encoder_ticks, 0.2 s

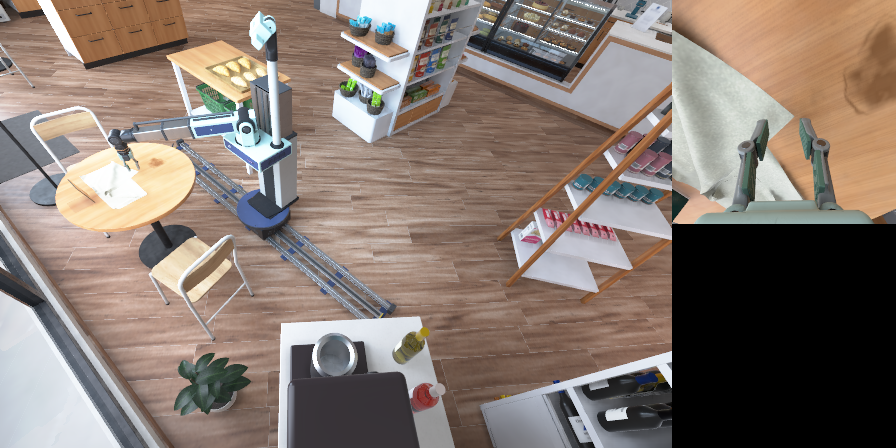R joints 35 85 130 133 0 -85 78, 637 -417 37, 0 0 -100, -91 40 0, 40. Torso joints 586. Base. Camera 1005 1376 1411, -53 -33 -78, -64 76 11
2451,3017,130,133,2048,1076,2941,40,586,0,0,2048

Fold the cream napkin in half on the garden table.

2450,2997,131,133,2048,1098,2944,40,586,0,0,2048
